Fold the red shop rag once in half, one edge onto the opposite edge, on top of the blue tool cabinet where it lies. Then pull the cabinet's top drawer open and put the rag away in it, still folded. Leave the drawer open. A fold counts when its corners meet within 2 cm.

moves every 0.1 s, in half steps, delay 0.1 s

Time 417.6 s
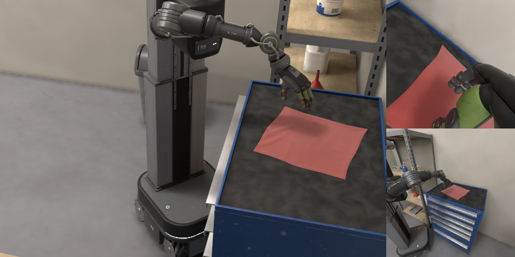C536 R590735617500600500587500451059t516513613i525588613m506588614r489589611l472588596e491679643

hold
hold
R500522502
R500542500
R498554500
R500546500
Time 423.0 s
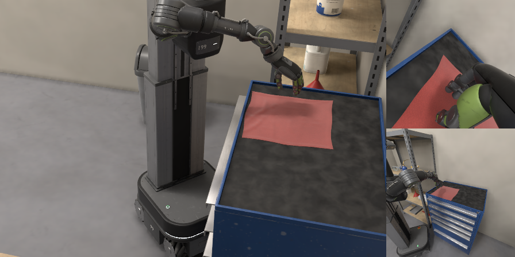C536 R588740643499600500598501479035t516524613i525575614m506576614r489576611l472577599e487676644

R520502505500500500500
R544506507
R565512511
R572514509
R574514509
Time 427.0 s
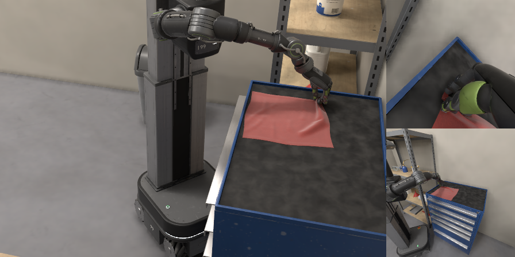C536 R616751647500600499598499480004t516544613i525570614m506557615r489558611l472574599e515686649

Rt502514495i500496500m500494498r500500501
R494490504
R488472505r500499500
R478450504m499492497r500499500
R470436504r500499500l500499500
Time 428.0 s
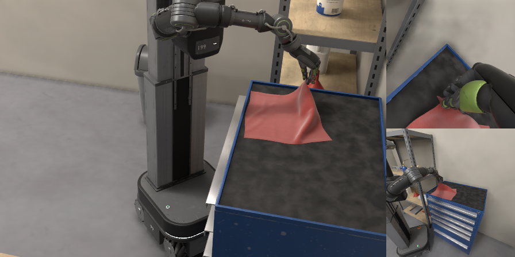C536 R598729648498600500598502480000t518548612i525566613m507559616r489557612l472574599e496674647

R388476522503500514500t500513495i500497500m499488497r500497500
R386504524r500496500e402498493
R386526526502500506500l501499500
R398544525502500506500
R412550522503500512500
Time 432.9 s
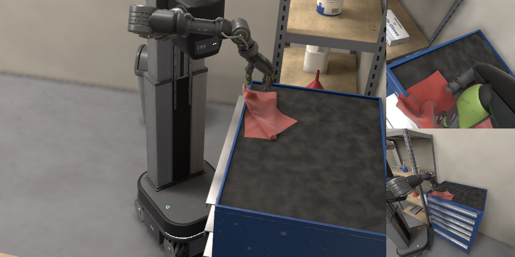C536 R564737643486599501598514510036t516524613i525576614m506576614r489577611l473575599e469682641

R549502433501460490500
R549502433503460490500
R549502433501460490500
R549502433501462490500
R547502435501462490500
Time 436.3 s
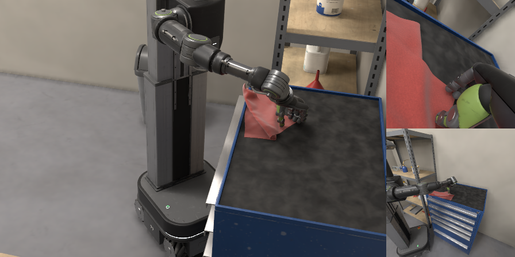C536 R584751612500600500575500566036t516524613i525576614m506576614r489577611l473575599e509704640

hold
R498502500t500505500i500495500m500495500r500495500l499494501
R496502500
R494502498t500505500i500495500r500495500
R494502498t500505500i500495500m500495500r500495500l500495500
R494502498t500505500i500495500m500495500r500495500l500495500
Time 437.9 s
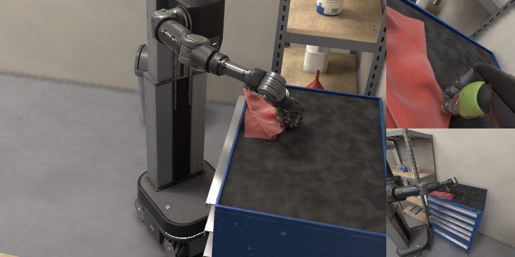C536 R581751609500600500575500566000t516541614i525555611m506559614r489556612l472556598e508705640

Ri500497499m500495500r500494499l500497500
Rt500502500i499499500m500498500r500496499
R498502502t501507498m500499499
Rt502513496i498496499m500497499
Rt502516495i499495498m500497499
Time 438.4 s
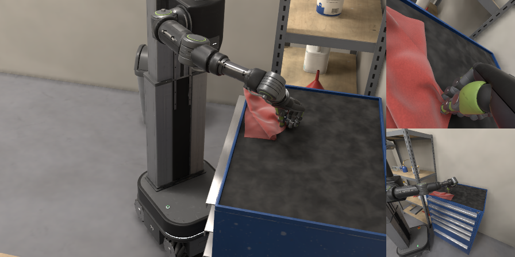C536 R581751609500600500575500566000t516542614i525555611m506557614r489551611l472553598e507705639

hold
hold
R496482500
R492462499t502515495
R486444501500506502500m500496498
R478440504498514502500e449470484
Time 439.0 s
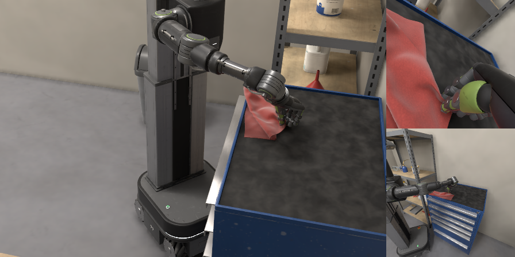C536 R580747608500600500575500566000t516543613i525555611m507557615r489551611l472553598e505702639

R466432506496524504500e425464481
R456430505496532506500
R452440501497538508500
R454458497497540508500
R454472495497540508500
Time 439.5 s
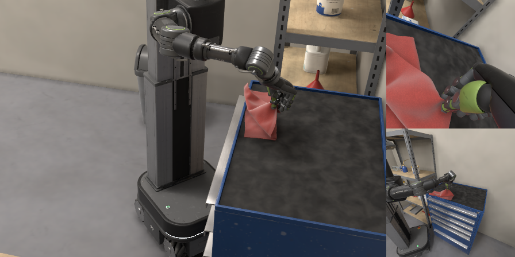C536 R570733608495600498588505546000t516543613i526555611m507558615r489551611l472553598e487692636

R452482493497540508500
R448490492497540508500
R449500490497538508500
R449512490499538510500
R449520488499538510500
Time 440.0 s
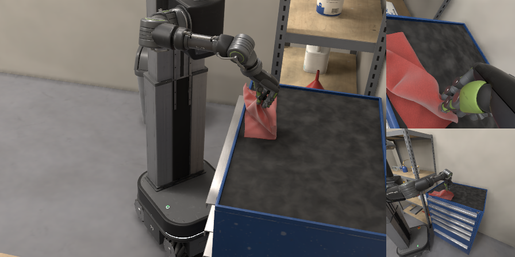C536 R558730606488599498598512515000t516543613i526555611m507558615r489551611l472553598e472688638

R449528486499536508500
R449532484499532508500
R445540482499530508500e457514507
R447544480500526506500e460520505
R457544483502522504500
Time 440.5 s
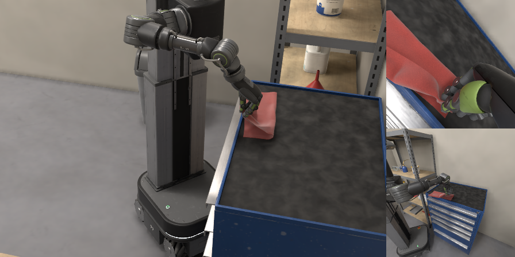C536 R545738602481598503597519486000t516543613i526555611m507558615r489551611l472553598e461690640

R469538488502514504500
R480534495500508504500
R488528499
R494518502
hold
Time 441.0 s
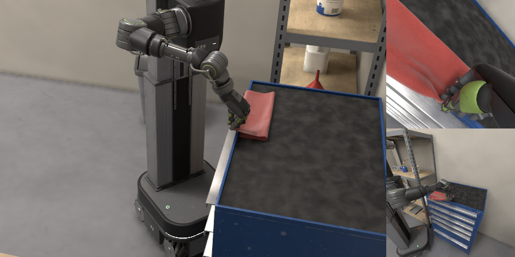C536 R538747599479598505595521477000t516543613i526555611m507558615r489551611l472553598e458692641

hold
hold
hold
hold
R502498502
hold
hold
hold
hold
hold
hold
hold
R502498502
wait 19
Rt502512496i499496499m499497499r500502501l500502500
Rt501499499i500506501m500506500r500512502l499511502
Rt500484501i500518503m500513500r500520502l499522501
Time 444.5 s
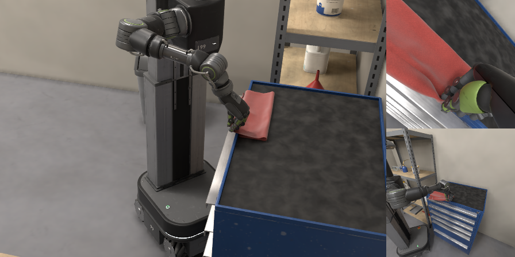C536 R539748599479598505595521477000t516544613i526555611m507558615r489552611l472553598e458692641

Rt500479500i500523503m500517500r500525500l499523500
Rt500478501i499520502m500513500l501516499
Ri499510500m500511500r500512498l502509499
Rm500508500r500506499l501506499
Rm500507500
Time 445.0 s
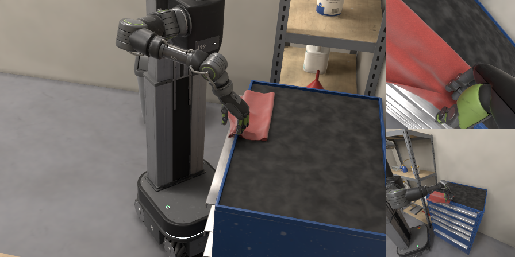C536 R539747599480598505595521477039t516522614i525579614m507575614r489578612l472577599e458692641

Rt500499499m500506500
Rm500503499
Rm500499500
hold
R500496502
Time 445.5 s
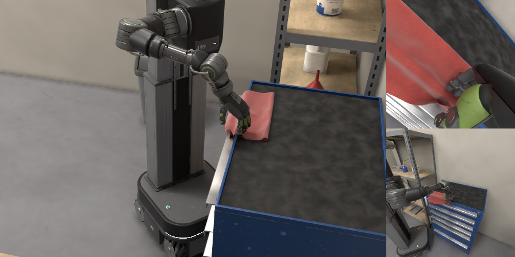C536 R539748599479598505595521477043t516521613i525579614m507581614r489580612l472580598e458692641

R502490502
R502486502
R502484504
R500480504
R500470502
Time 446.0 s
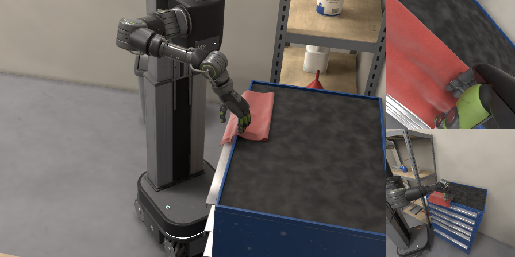C536 R539745599480598505595521477043t516521613i525579614m507580614r489580612l472580598e458692641

R500462500500500498500
R498456496498500494500
R493460489497500486500
R485472479494500477500
R484486477492500473500
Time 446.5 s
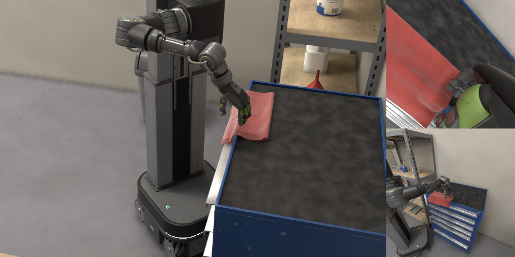C536 R538737598486599504596515477043t516521613i525579614m507580614r489580612l472580598e455691642

R485494481494500476500
R493496487497500484500
hold
hold
hold
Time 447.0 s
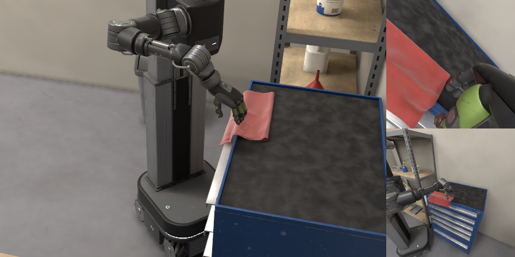C536 R536735593500600500597500477043t516521613i525579614m507580614r489580612l472580598e450694644

hold
hold
hold
R503500508498494500500t500494500i500507500m500507500r500507500l500506498
R507500513498486498500t500488500i500512499m500512500r500511500l500507498
R511502519496476498500t500483500i500516497m500517500r500517500l500510496
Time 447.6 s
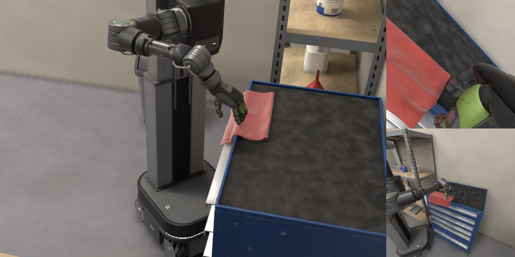C536 R536736594500600499598500481052t516516613i525585613m507585614r489585612l472583597e450695644

R514502523496468498500t500482500i500516496m500517500r500516498l499512495
R516502529496464498500t500487500i500511497r500511498
R518502531496460496500
R518502531494460496500r500503499l499505497
R518502531494460496500l499505497
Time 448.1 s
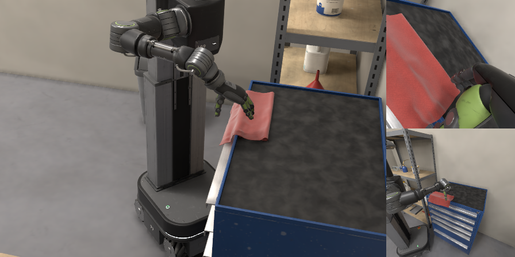C536 R540737600504600496599497511084t516498613i525600610m507602615r489601610l471593593e452695642

R518504531494460498500m500501500e517510489
R518504529496460498500
R516504529496460498500
R518502529496460498500
R518504531494460498500
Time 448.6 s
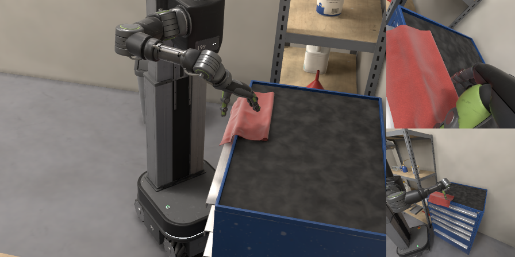C536 R544738607508600494590496543084t516498613i525600610m507602615r489602610l471595592e457697640

R518504531494460496500
R516504531494462496500
R516502529496462498500
R516502529496460498500
R518504529494460498500
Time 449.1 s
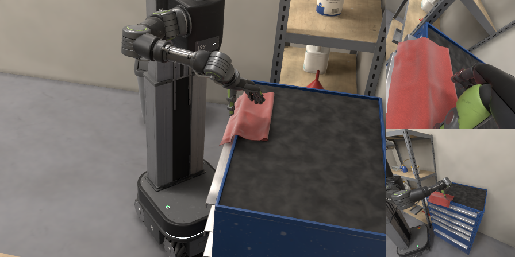C536 R548739614513599493570496571084t516498613i525600610m507602615r489602610l471595592e463696638

R518504531494460498500
R518504531494460498500
R518502531496460498500
R518504529496460496500
R516504527494462496500
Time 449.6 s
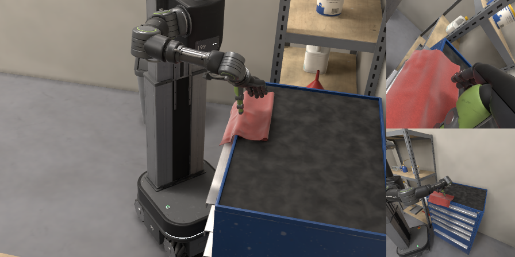C536 R552740621518598494542498591084t516498613i525600610m507602615r489602610l471595592e471696636

R514508525494464498500
R513522521496472500500
R513536515498482500500e518518495
R509542509
R506536504
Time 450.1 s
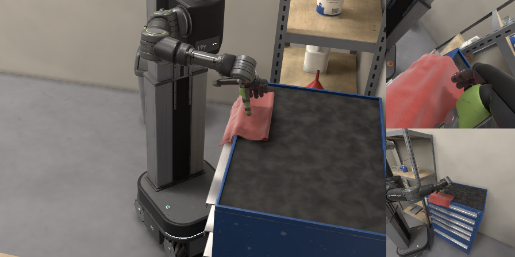C536 R555746625520598496523500597084t516498613i525600610m507602615r489602610l471595592e476699635

R502532504
R502528502
R512518501
R526506498500502500500
R536500497
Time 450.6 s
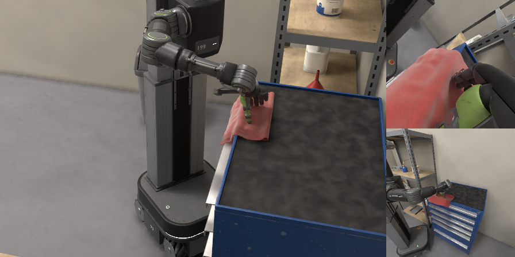C536 R558752624520598495523500597084t516498613i525600610m507602615r489602610l471595592e479701634

R536500495500502500500
R534500494500502500500
R530500496
R522500500
hold
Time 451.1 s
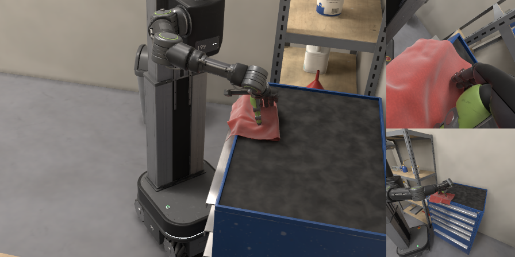C536 R565752623520598495525500597084t516498613i525600610m507602615r489602610l471595592e487701634

hold
hold
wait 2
R500500502500502500500
hold
R502500502t500501501
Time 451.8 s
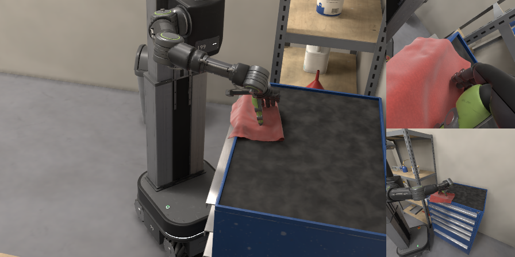C536 R565752623520598495525500597084t516498613i525600610m507602615r489602610l471595592e487701634

R506502502498500500500
R510504503496500500500
R516504503t501501500
R522504502
R524504502
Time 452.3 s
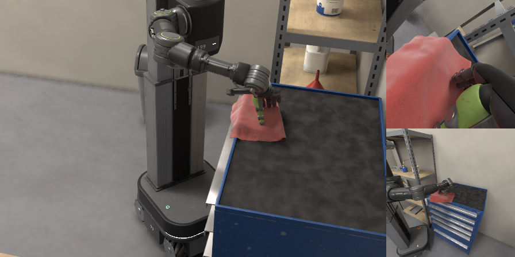C536 R567752623520598493526502597084t516498614i525600610m507603614r489602610l471595592e489701635

R524502502t501501500
R524502502
R522502502m499499500
hold
hold
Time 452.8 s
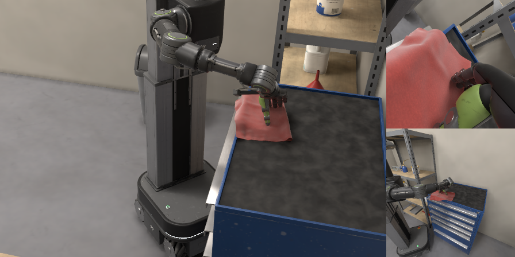C536 R572752623520598493526501597084t517497613i525600610m506603614r489602610l471595592e494701635

Rm500499500
hold
Rt500502501
R496502500500506500500
R490502495500512500500
R485502491500518500500t500502500
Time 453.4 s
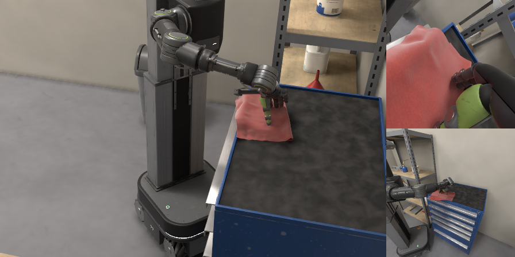C536 R572752622520598492529502596084t515498614i525600610m506602614r489602610l471596592e492701635

R481502489500522500500l500502499
R479502490500524500500
R481500491502524500500t502500500m501499500
R486482493502516502500
R492458497500508502500e486490501
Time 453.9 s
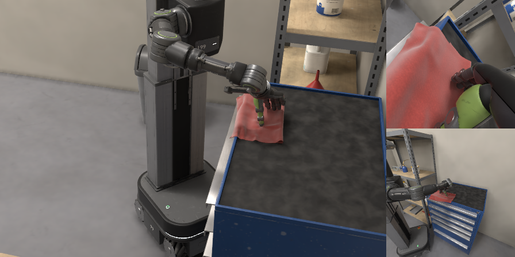C536 R567751620518598489545501589084t516499614i525600610m507602614r489602610l471597591e484699634

R500442504500506500500t501499500
R503442510500508500500t500499500m500501500
R505454518504516502500
R506466524504524502500
R506480524504526502500
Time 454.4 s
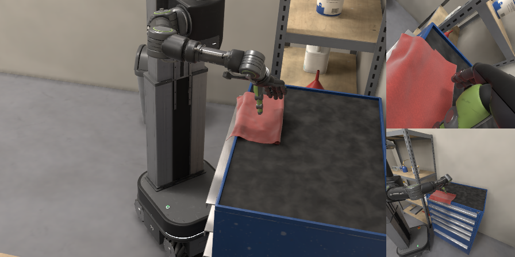C536 R568740622515598489554501584084t517498614i525600610m507602614r489602610l471598591e481695635

R505486518504520502500
R503492512
R502494506502504500500
R502498504
hold
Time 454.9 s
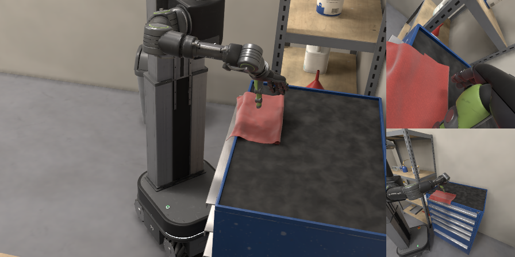C536 R568738624514599490562500578084t517498614i525600610m507603614r489602610l471598591e478693636

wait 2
R503500508500506500500t499501499i500499500m499498500r500498501l500499501
R505500512502514500500t499507500i500494502m499492500r500493501l501495503
R507502521502524500500t500511500i500490503m500487500r500488501l501492504
R508504527504532502500t500512500m500487500r500488500l501492504
R510504531506536502500t500511500i500491502m500487500r500489500l501492504
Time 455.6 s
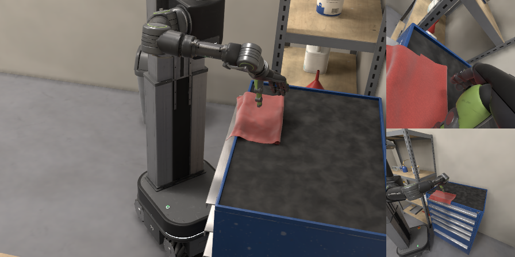C536 R569739627512599490570499571072t516506614i525594612m506593614r489592611l471592594e476692636

R512504531506538502500t500510500i500489502m500488500r500488500l500491503
R512504531506538500500t500510500i500489501m500488500r500488500l500491503
R512504531506538500500t500509500i500489501m500495500r500495500l500492502
R512504531506538500500t500509500i500492500m500495500r500495500l500494502
R512504531506538502500t500503500i500499500r500498500l500497501e493478510
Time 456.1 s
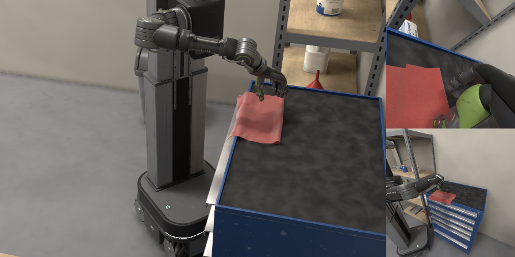C536 R571740633508599492589497545043t516520614i525579614m506578614r489578611l472580598e472687638

R512504533506538502500t500504500i500497500
R512504533506540502500t500502499i500501500l501499500
R514504531506540500500t500507498i500498500m500499500
R514504531506540502500t500501500i500499500
R514506531506538502500t500501500i500502500
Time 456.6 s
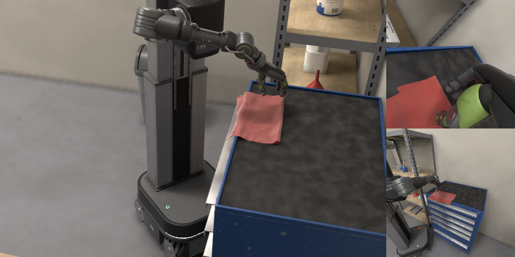C536 R574741641504600495599497514033t516526613i525576614m506575614r489576611l472577599e473678642

R512506531506538502500t500504499i499500500m500499500
R510506529506538500500t500499500i500499500m500501500e528450536
R508506527506536500500t500502500i500501500m500499500
R507516521504526500500t500505499i500499500m500498500
R505524514502514502500t501510498i500498500
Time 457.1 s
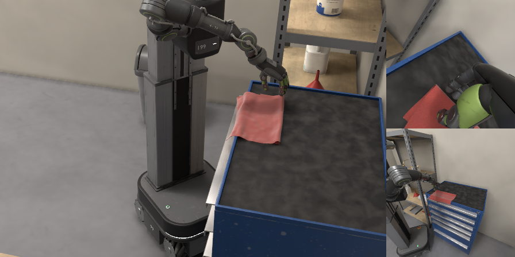C536 R576743647501600499598498483032t516527613i525576614m506575614r489576611l473577598e480667651

R503530508t500497501i500501500m500501500l500501500
R502530504502502500500i500499500l499500500
R500528502
R500524500l500499500
R500516502
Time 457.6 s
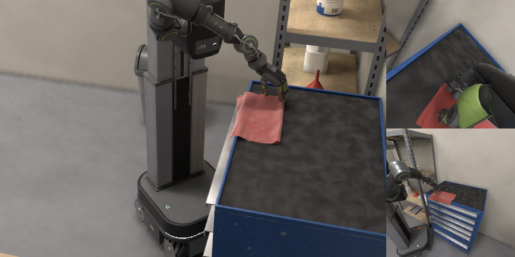C536 R577750648501600500598499479033t516526613i525575614m506575614r489576611l472577599e485665652

hold
hold
Rt500499500
hold
R502502500t500505500i500499500m500495500r500495500
R504502500
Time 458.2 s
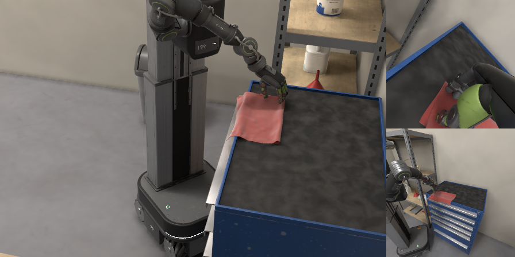C536 R577751648501600500598499479033t516526613i525575614m506575614r489575611l472577598e485665653

R508502499r500495500
R510502499t500505500i500498500m500495500r500495500
R510502499t501505500m500495500r500495500
R508502499t501505500m500495500r500495500l500502500
R508502499t501506500i500498500m500495500r500495500l500504499
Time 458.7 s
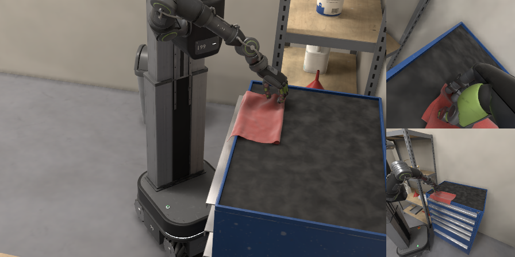C536 R579751648501600500598499479022t516532614i524573614m506567614r489567611l472577598e487666652

R508502499t500506500i500497500m500495500r500495500
R508502501t500506500m500495500r500495500
R508502501t500507500i500496500m500495500r500495500
R508502499t500507500i500495500m500495500r500494500
R508502499t500507499m500495500r500494500
